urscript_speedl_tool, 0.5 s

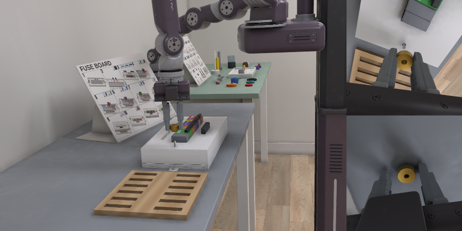R -87 409 2002, 0 100 0, 30 0 95, 48. L -16 307 1209, 0 100 0, 100 0 -4, 25. Base. Camera 427, -1 22 97, 100 6 0

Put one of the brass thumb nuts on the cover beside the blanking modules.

speedl(in_tool([0.000, 0.000, 0.000, 0.00, 0.00, 0.00]), a=5) # right
rq_move(126) # right
speedl(in_tool([0.001, -0.001, 0.014, 0.00, 0.00, 0.00]), a=5) # left
rq_move(255) # left
set_base([0.000, 0.000, 0.000])
